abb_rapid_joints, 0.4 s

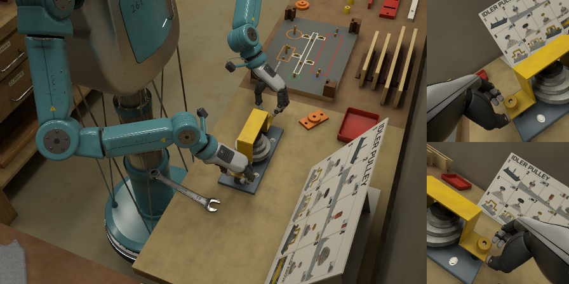R joints 13 36 -36 101 21 -53 44, 447 -204 932, 0 21 -98, 100 0 0, 28, tips 14 26 124, 24 69 125, 6 69 125. L joints 57 29 -98 97 15 -57 99, 444 61 934, 0 -21 -98, -100 0 0, 29, tips 15 -25 125, 24 -68 125, 6 -69 125. Torso joints 489. Base. Camera 730 -896 1899, -30 60 -74, 91 40 -4
T_ROB_R: MoveAbsJ [13.5,36.3,-35.7,101.2,21.0,-53.2,44.4], vmax, fine, tool0;
T_ROB_R: g_MoveTo 28.2;
T_ROB_R: Set_thumb [14.4,25.5,123.9];
T_ROB_R: Set_index [24.1,68.8,125.2];
T_ROB_R: Set_middle [6.3,68.7,124.8];
T_ROB_L: MoveAbsJ [57.1,28.9,-98.4,96.9,15.0,-56.9,98.7], vmax, fine, tool0;
T_ROB_L: g_MoveTo 29.1;
T_ROB_L: Set_thumb [15.2,-24.6,124.6];
T_ROB_L: Set_index [23.7,-68.4,125.3];
T_ROB_L: Set_middle [6.5,-68.8,124.9];
Set_torso [488.7];
Set_base [0.0,0.0,0.0];

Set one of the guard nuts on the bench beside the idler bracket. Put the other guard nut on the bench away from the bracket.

T_ROB_R: MoveAbsJ [14.0,35.7,-36.5,101.5,19.5,-54.5,44.0], vmax, fine, tool0;
T_ROB_R: g_MoveTo 31.9;
T_ROB_R: Set_thumb [15.3,21.8,124.0];
T_ROB_R: Set_index [24.1,71.8,125.2];
T_ROB_R: Set_middle [6.4,71.7,124.8];
T_ROB_L: MoveAbsJ [57.7,27.7,-98.9,96.5,15.5,-58.2,97.5], vmax, fine, tool0;
T_ROB_L: g_MoveTo 32.3;
T_ROB_L: Set_thumb [15.1,-21.9,124.6];
T_ROB_L: Set_index [23.7,-71.8,125.3];
T_ROB_L: Set_middle [6.4,-72.0,124.9];
Set_base [-0.1,0.1,0.0];
